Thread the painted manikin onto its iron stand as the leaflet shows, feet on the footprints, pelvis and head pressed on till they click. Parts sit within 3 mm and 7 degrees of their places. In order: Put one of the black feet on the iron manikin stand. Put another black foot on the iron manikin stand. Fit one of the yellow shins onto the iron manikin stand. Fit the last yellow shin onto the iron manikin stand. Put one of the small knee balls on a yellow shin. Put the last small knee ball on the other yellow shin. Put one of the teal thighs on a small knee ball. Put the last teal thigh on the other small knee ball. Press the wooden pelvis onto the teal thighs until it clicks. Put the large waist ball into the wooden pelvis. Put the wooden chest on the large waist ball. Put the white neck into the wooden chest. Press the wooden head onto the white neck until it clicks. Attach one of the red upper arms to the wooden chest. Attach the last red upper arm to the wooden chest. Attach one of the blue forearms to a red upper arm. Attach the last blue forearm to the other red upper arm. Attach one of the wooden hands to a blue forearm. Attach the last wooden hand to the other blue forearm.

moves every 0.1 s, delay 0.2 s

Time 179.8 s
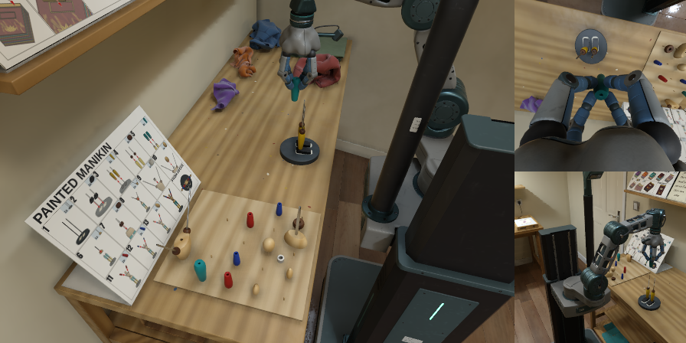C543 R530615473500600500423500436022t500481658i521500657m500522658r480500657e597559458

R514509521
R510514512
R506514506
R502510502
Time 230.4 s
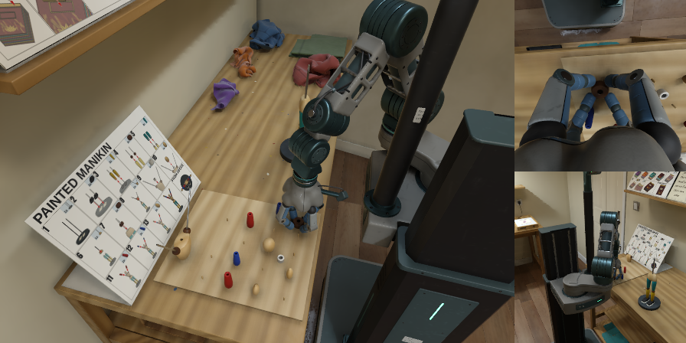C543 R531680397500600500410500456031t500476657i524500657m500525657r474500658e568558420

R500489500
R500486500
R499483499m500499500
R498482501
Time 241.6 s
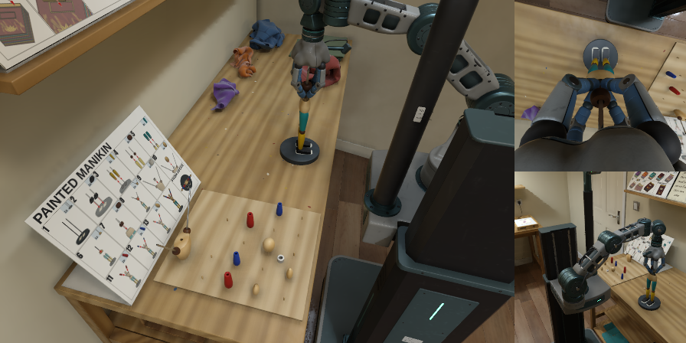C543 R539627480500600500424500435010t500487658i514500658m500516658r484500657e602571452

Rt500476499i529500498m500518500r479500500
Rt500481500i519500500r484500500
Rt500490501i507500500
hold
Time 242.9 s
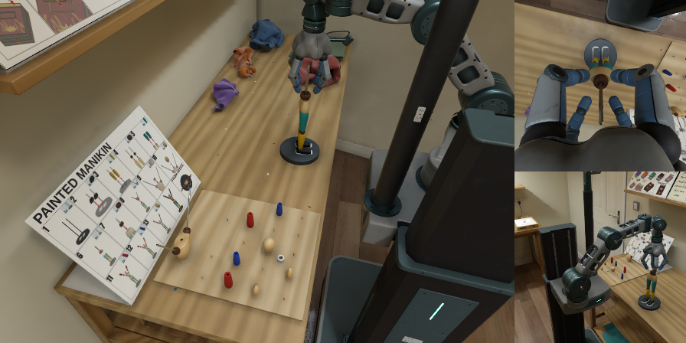C543 R539620480499600500424500435055t500463658i537500657m500537658r463500658e603566453

R499487483i501500500m500502500r499500500
R500494475500500499500m500501500
R500498468t500499500i502500500m500502500r499500500
R497501462m500501500r499500500
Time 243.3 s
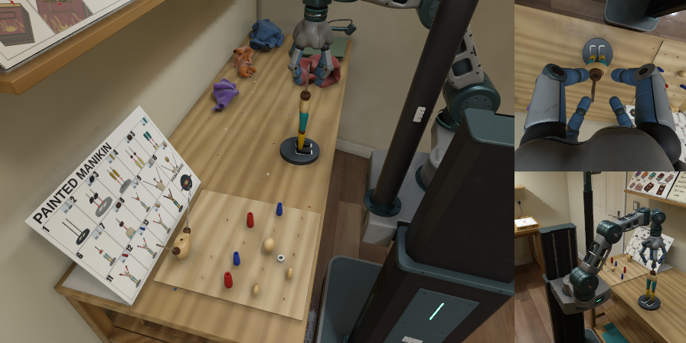C543 R538613476499600500424500435059t500461658i538500657m500539657r461500658e604557453

R494501459t500499500m500501500r499500500
R489501459
R485502461
R480503464500501500500
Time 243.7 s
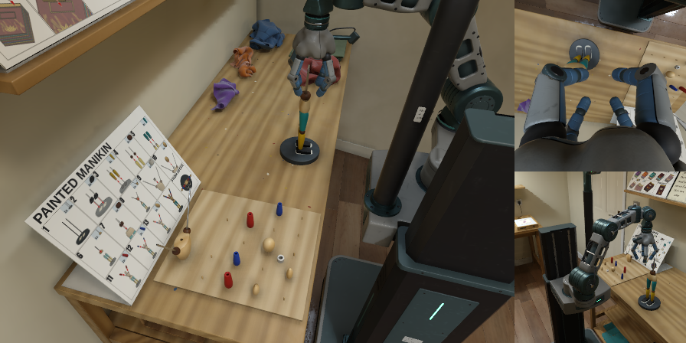C543 R537613460500600500424500435061t500460658i540500657m500540658r460500658e605556447

R476504466500502500500t500499500i501500500m500501500r499500500
R470505467499502500500
R466506466499502500500
R464507465500502500500
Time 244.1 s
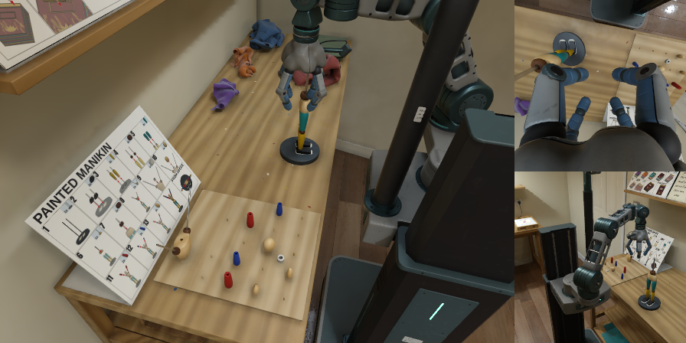C543 R526615442500600500423500437062t500459658i541500657m500540658r460500658e594558442

R463508464500503501500
R463506464500503501500
R465504464500502501500m500501500r499500500
R463504465500502501500
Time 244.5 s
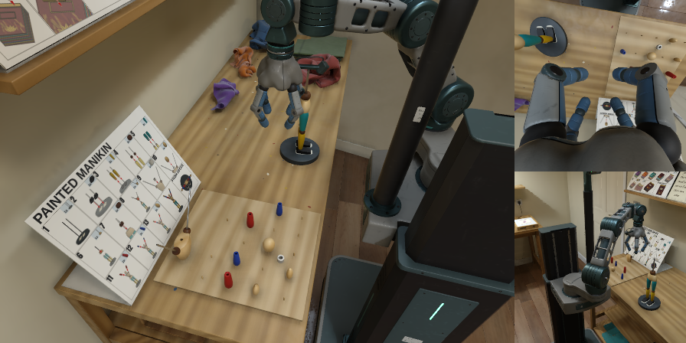C543 R513618429501600500420501439063t500459658i541500657m500541658r459500658e582561437

R462505465500502500500
R463505465500502500500
R465505464500502501500e464507471
R466505463500502501500
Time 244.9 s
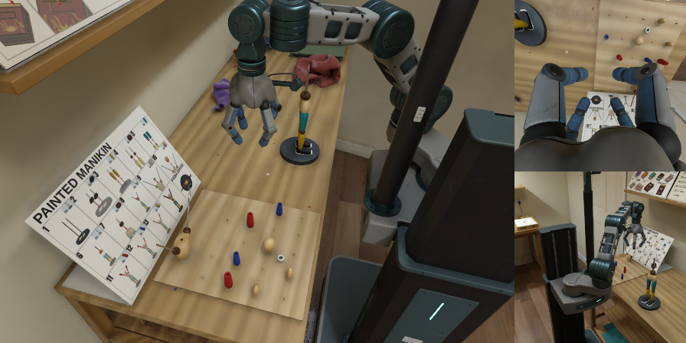C543 R497620414501600500419501442063t500459658i541500657m500542658r459500658e566563429

R466504463500502501500t500499500i501500500
R464505462500503501500
R464505463
R467505466500502501500
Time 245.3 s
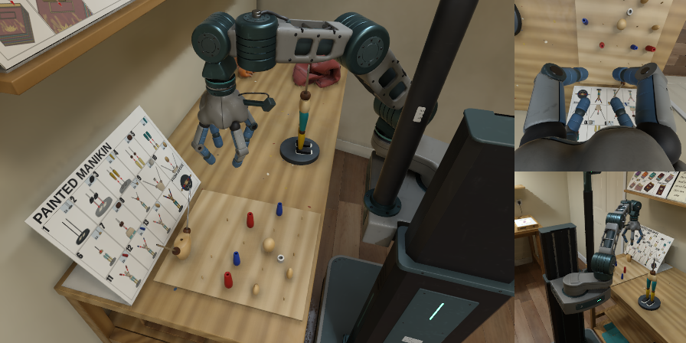C543 R483622398501600500417501445064t500459658i541500657m500542658r458500658e551565416

R470506471500502501500
R472507475500502501500t500499500m500501500r499500500
R472511475500502501500
R473516475500502502500
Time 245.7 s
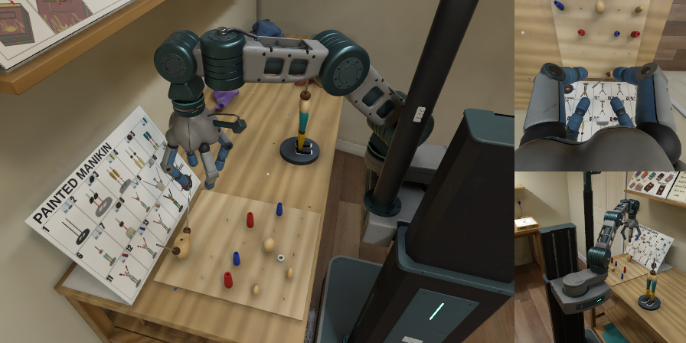C543 R469624385501600500415501448065t500458658i542500657m500542658r458500658e538568400

R476526481
R479535487
R485539492e488524494
R491538496500500500500
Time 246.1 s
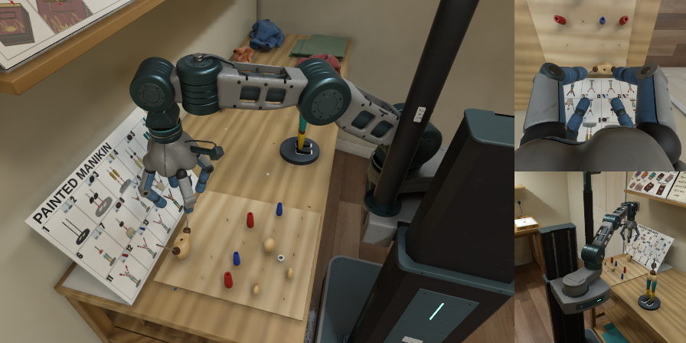C543 R459634375500600500414500450066t500457658i542500657m500542658r458500658e530577389

R496534499
R497533502
R498533502
R499532501500500501500
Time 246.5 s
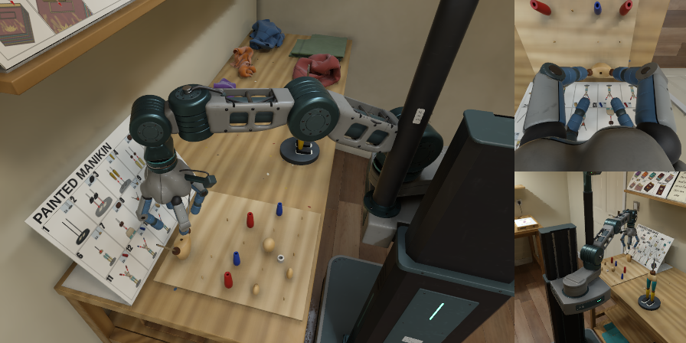C543 R456649374501600500414501450066t500457658i542500657m500543658r458500658e526585388

R499529501
R499523499
R499518499e498504496
R500516499
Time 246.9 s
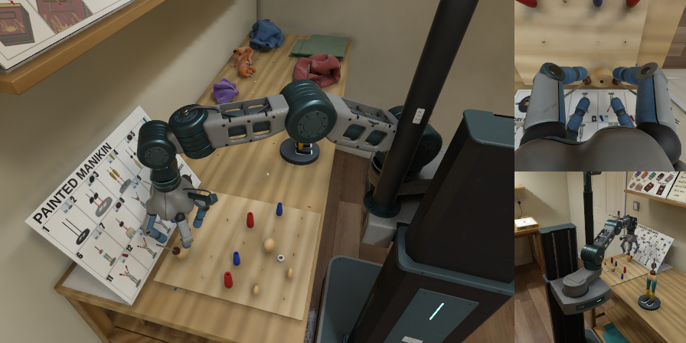C543 R455663374500600500413500450066t500457658i542500657m500543658r458500658e525587389

R500515499
R500514499
R500512500
R500510499
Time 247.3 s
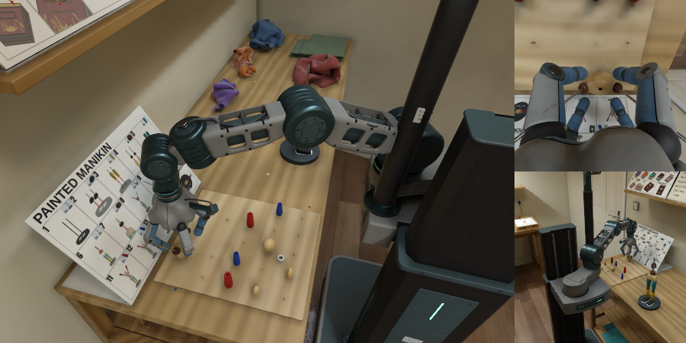C543 R455670374500600500413500450066t500457658i542500657m500543658r458500658e524589388

R500507500
R500503500
hold
hold
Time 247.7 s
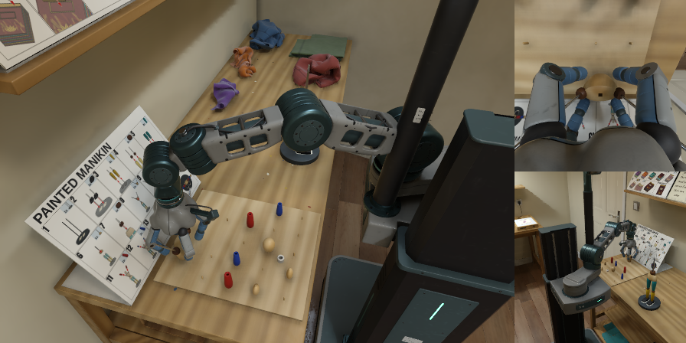C543 R455673373500600500413500450066t500457658i542500657m500543658r458500658e524591388

Rt500505500i497500500m500496500r505500500
Rt500507500i495500500m500495500r506500500
Rm500495500
Rt500507500i495500500m500495500r506500500
Rt500507500i495500500m500495500r506500500
Rt500507500i495500500m500495500r506500500
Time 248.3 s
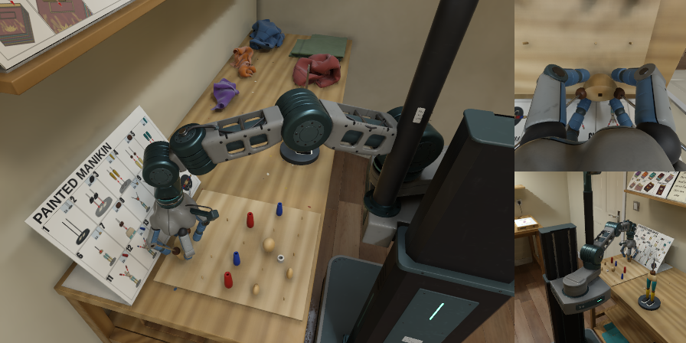C543 R455673373500600500413500450056t500463658i538500657m500539658r462500658e523591387

Rt500507499i495500500m500495500r506500500
Rt500502499i495500500m500495500r506500500
Ri495500500m500498500r501500499
Rt500502499i499500500r503500499
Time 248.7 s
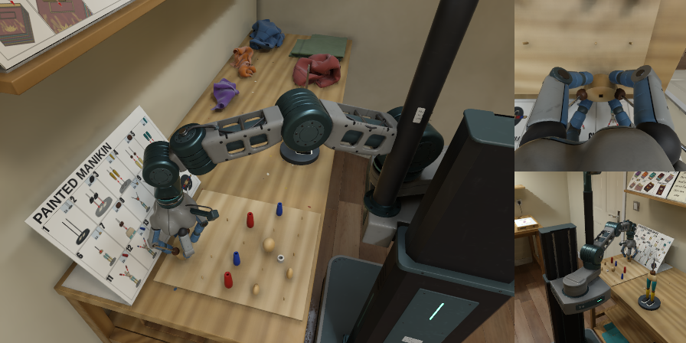C543 R455673373500600500413500450044t500470658i533500657m500533658r468500658e523591388

Rt500506498i495500498m500494498r508500497
Rt500509497i491500496m500489496r513500495
Rr512500496
hold
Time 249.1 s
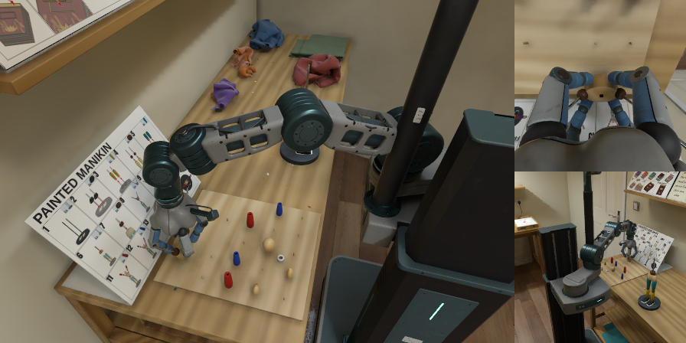C543 R455673373500600500413500450042t500471657i531500658m500532658r469500658e524591388

R500497500t500507498
R501494500
R501491500
R501489500t500506498i493500498m500492497r509500497
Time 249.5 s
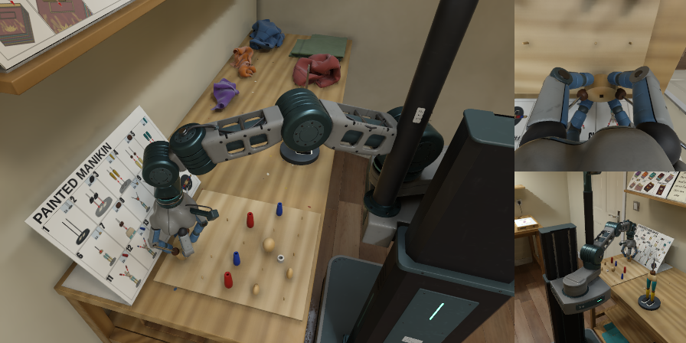C543 R455673373500600500413500450041t500472657i531500657m500532658r470500658e524591388

R500489500t500505498i495500498m500493497r508500497
R501489500i494500498m500492497r509500497
R502487500t500506498i493500498m500491497r510500497
R503483499t500507498i491500497m500490497r511500496
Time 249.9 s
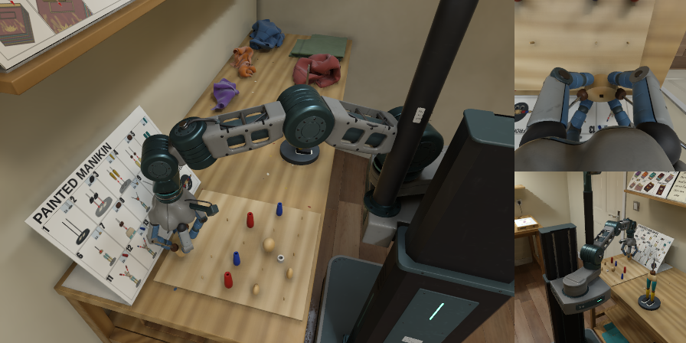C543 R455669373500600500413500450041t500472658i531500657m500532657r470500658e524589388

R503476500
R503471502
R504465503
R507462502
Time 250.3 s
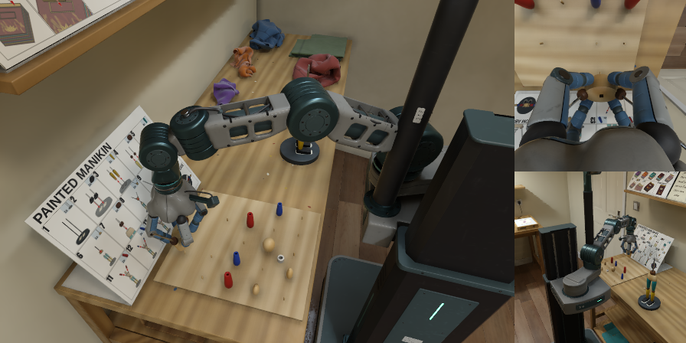C543 R456660373500600500414500450041t500472658i531500657m500532657r470500658e526586388

R511461504
R515462508
R518463515500499500500
R521465520500498499500e521471510
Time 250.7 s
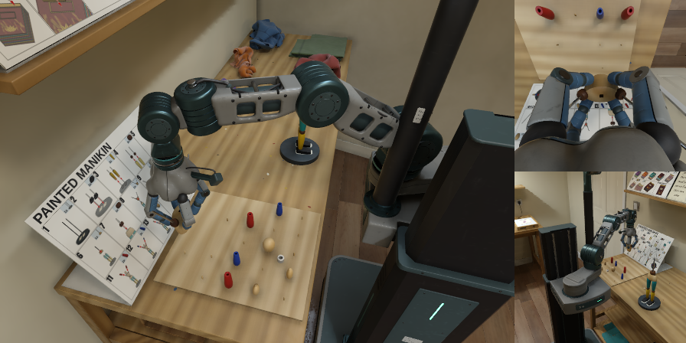C543 R459645375500600500413500450041t500472658i531500657m500532657r470500658e529578389

R523468524500497499500
R526471526500497499500
R528471528500497499500
R528470529500497500500
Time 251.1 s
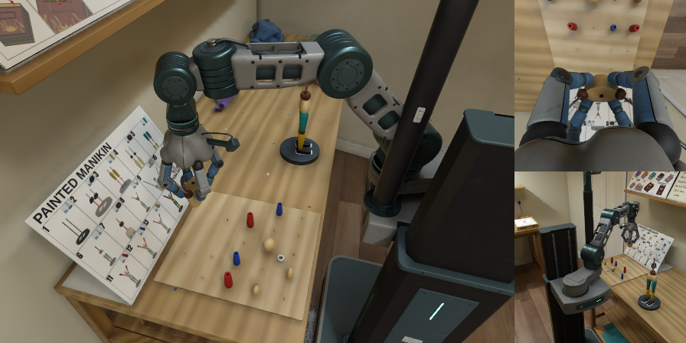C543 R468631384500600500415500447041t500472658i531500657m500532657r470500658e538566394

R528472528500497500500
R528474529500497499500
R529474530501497499500
R529473530501497499500
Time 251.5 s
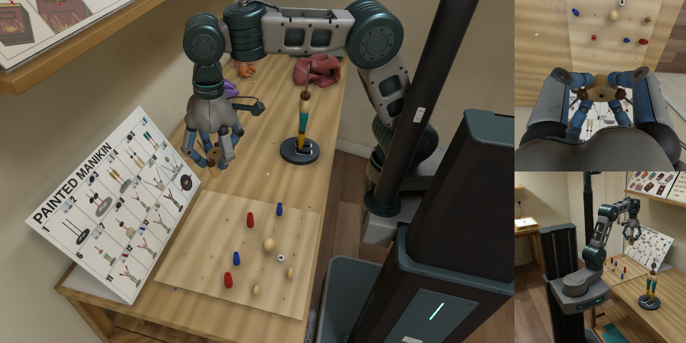C543 R481617397499600499418499443041t500472658i531500657m500532657r470500658e554553404

R529473528500497499500
R527473527500497499500
R527473526500497499500
R528473527500497499500e522495508
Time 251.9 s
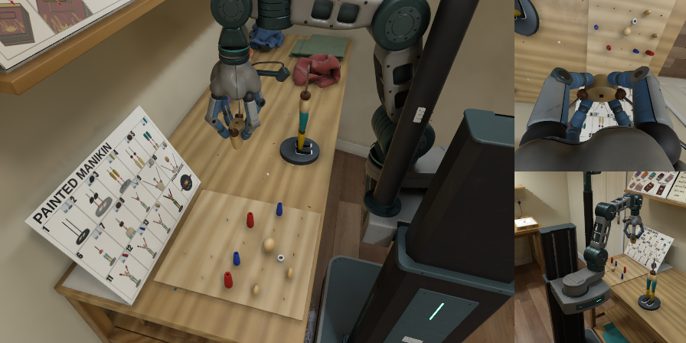C543 R492607408499600500420499440041t500472658i531500657m500532657r470500658e563550408

R528475529500497499500
R528477529500497499500
R527479532500497499500
R525481535500497500500
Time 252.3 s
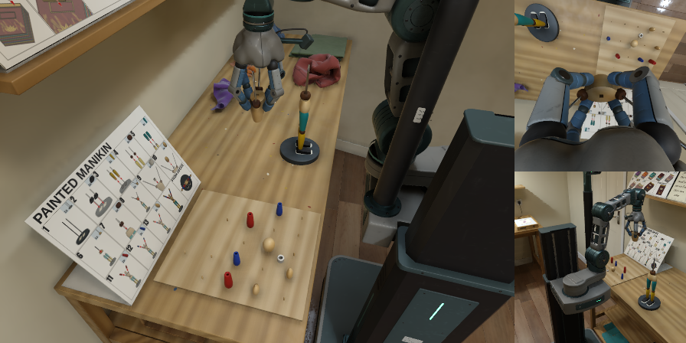C543 R503597420500600500423500436041t500472658i531500657m500532657r470500658e573547412

R524484536
R524487537
R525490539
R525493542
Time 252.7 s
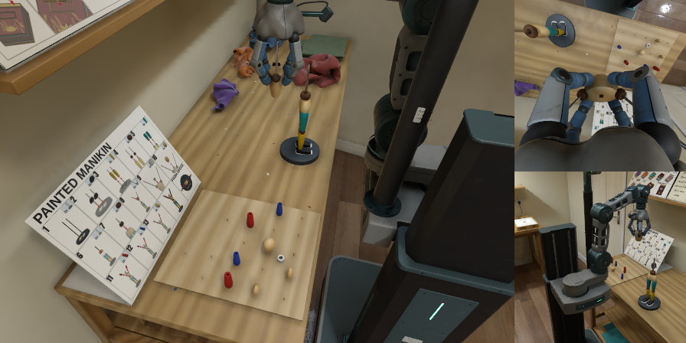C543 R514589435499600500425499434041t500472658i530500657m500532657r470500658e580546418

R524496543e509500511
R523498542
R522498540
R522498540
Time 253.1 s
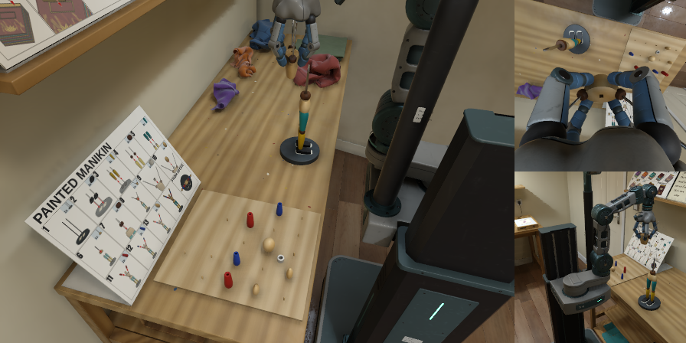C543 R524587453499600499425499434041t500472658i530500657m500532657r470500658e585546423

R520499538
R518499534
R515500529
R513501525
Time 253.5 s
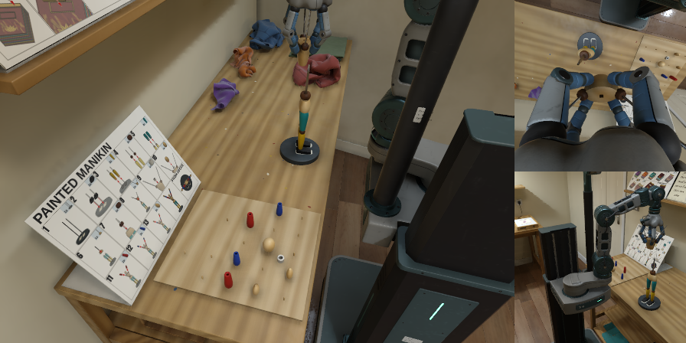C543 R533586469500600499425499434041t500472658i530500657m500532657r470500658e588546430

R509506519
R506512513
R504513507
R502509503
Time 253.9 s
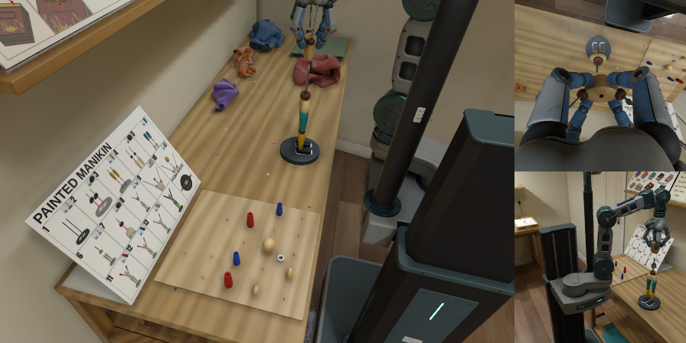C543 R537588479500600499425499434041t500472658i530500657m500532657r470500658e589546435

R501504500
hold
hold
R501501500
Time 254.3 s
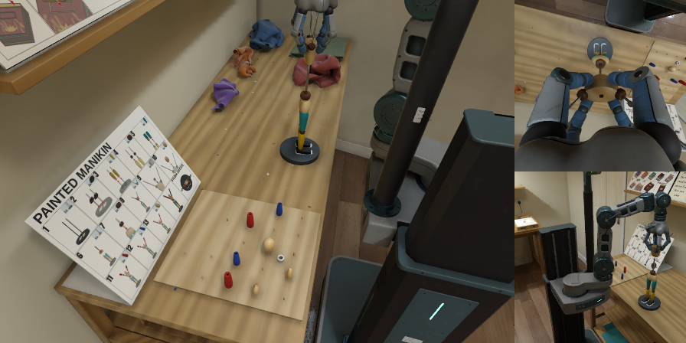C543 R538591480500600500425500434041t500472658i530500657m500532657r470500658e591546435

R502502500
R502502501500501500500
R502502501
R501503500t500507497i492499497m499491497r510499496
